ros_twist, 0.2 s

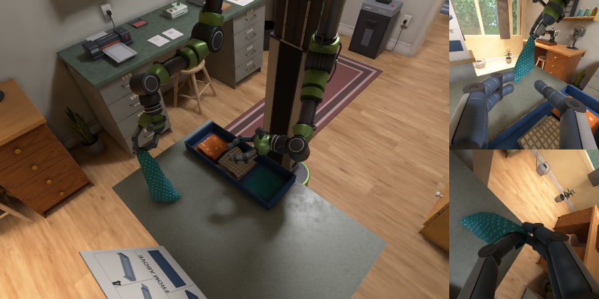R 693 -31 233, 71 4 -71, 59 -58 56, 0, tips 0 -6 146, 12 5 147, -12 3 148. L 446 179 189, 82 -54 -18, -55 -83 -3, 32, tips 0 25 146, 12 -23 147, -12 -24 146. Base. Camera 848 657 950, -39 -51 -77, -74 67 -7

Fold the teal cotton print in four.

right_twist: {linear: {x: 0.000, y: 0.000, z: 0.000}, angular: {x: 0.00, y: 0.00, z: 0.00}}
right_gripper: {position: 0.000}
right_thumb: {thumb_x: 0.000, thumb_y: 0.000, thumb_z: 0.000}
right_index: {index_x: 0.000, index_y: 0.000, index_z: 0.000}
right_middle: {middle_x: 0.000, middle_y: 0.000, middle_z: 0.000}
left_twist: {linear: {x: 0.000, y: 0.000, z: 0.000}, angular: {x: 0.00, y: 0.00, z: 0.00}}
left_gripper: {position: 0.032}
left_thumb: {thumb_x: 0.000, thumb_y: 0.000, thumb_z: 0.000}
left_index: {index_x: 0.000, index_y: 0.000, index_z: 0.000}
left_middle: {middle_x: 0.000, middle_y: 0.000, middle_z: 0.000}
cmd_vel: {linear: {x: 0.000, y: 0.000}, angular: {z: 0.00}}
